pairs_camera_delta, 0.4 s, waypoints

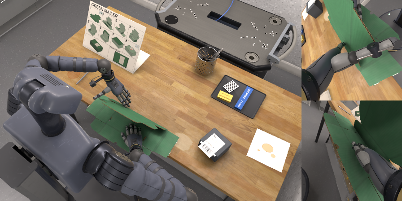R -102 237 1457, -3 37 93, -18 -92 36, 30, tips 55 104 74, 27 144 97, 4 155 100, -18 145 98, -40 123 85. L -216 -26 1513, -28 35 89, -77 -64 1, 96, tips 122 -2 32, 24 -145 94, 4 -154 102, -18 -145 97, -38 -123 85. Base. Camera 2063, 0 -55 -83

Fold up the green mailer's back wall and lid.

R: position x=+3 y=+10 z=+8 rotation rx=-4.1 ry=+0.8 rz=+0.7 grip=-15 thumb thumb_x=+0 thumb_y=+0 thumb_z=+0 index index_x=+0 index_y=-6 index_z=+6 middle middle_x=-4 middle_y=-11 middle_z=+12 ring ring_x=+1 ring_y=-6 ring_z=+6 little little_x=+0 little_y=+1 little_z=+0 | L: position x=+21 y=+41 z=-8 rotation rx=+0.8 ry=-1.3 rz=+1.5 thumb thumb_x=+0 thumb_y=+2 thumb_z=-1 index index_x=+11 index_y=+9 index_z=+11 ring ring_x=+0 ring_y=+0 ring_z=+0 little little_x=+0 little_y=+1 little_z=+1 | base forward=+0 left=+0 turn_left=+0.0
